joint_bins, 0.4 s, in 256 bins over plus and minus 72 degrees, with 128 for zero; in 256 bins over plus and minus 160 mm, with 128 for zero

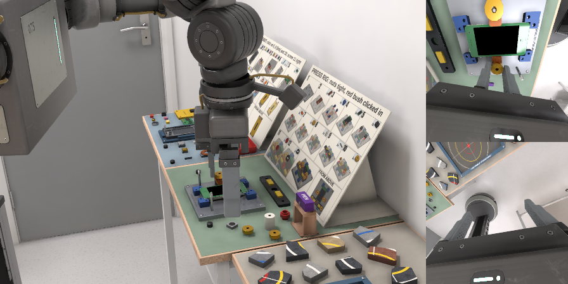R joints -38 141 31 110 -58 29 148, 487 -385 342, 0 0 -100, 0 -100 0, 110. L joints 90 32 -125 109 -57 -11 -106, 450 248 57, 0 0 -100, -100 0 0, 24. Torso joints 823. Base. Camera 495 -1078 699, -4 92 -39, 100 2 -5

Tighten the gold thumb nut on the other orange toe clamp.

128 128 128 128 128 128 128 255 131 126 123 129 132 129 47 0 128 128 128 128
